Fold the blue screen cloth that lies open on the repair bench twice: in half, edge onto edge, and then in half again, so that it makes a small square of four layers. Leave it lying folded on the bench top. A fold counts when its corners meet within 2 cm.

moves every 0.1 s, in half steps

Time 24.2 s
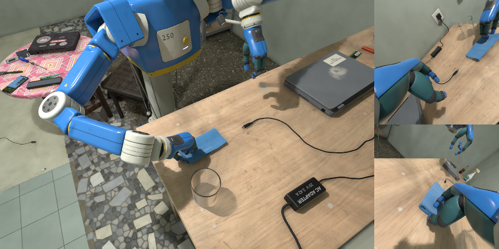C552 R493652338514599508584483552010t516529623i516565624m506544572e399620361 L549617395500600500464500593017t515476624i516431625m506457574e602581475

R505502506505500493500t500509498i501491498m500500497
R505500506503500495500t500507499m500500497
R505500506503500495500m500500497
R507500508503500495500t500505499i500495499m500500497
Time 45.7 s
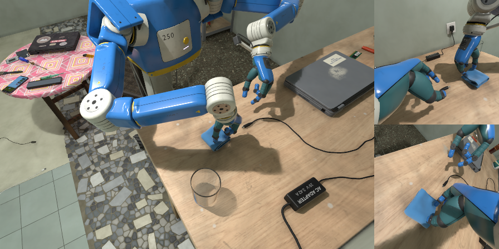C552 R522646349474595484581531551020t515523625i515572626m506543574e438609350 L549633380459586470452507587017t515476624i515431625m506456574e604602485

R493442504505500493500t500495500i500504500 Lt500506500i500494500
R483430507506500492500t500495500i500505500
R474422513506500489500i500503500 Lt500506500i500494500
R463420519508502488500t500493500i500506500
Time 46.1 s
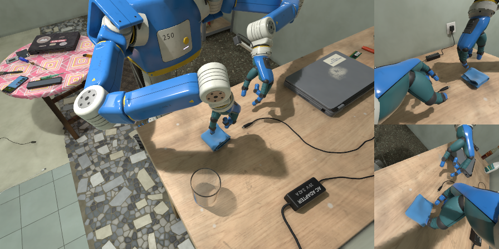C552 R520633351479597487582524552028t515517625i515577626m506543574e434605349 L549633380459586470452507587026t515482624i515424625m506456574e604602485

R458426521508502488500t500496500i500503500 Lt500506500i499494500
R458442521508500491500t500494500i500506500e457478500
R462456520505500493500e462484502 Lt500505500i500495500
R469470516505500496500t500496500e470490502 Lt500504500
